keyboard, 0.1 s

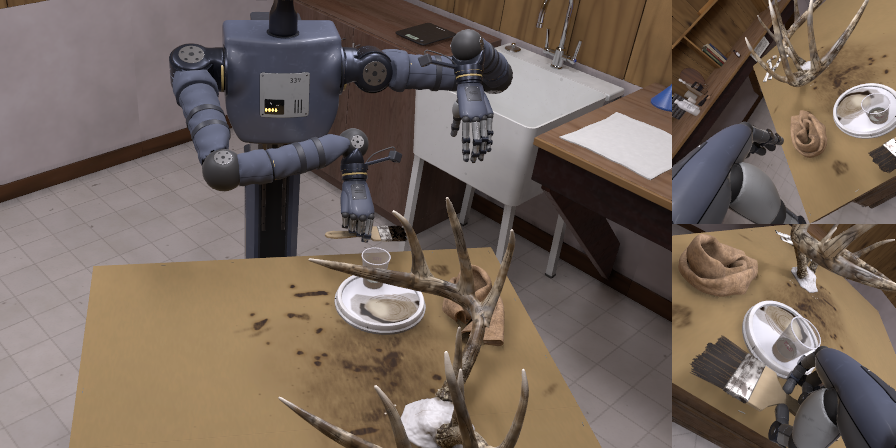R 130 1082 1557, 0 100 0, 17 0 -99, 5, tips 18 32 106, 18 60 108, 6 44 63, -10 41 57, -22 41 52. L 342 850 1618, 0 100 0, -17 0 99, 96, tips 15 12 123, 21 -106 124, 4 -106 125, -13 -107 122, -28 -104 102. Camera 2068, 4 56 83, 100 -6 0

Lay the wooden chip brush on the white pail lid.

R> d1 r15 s6 q1 x5
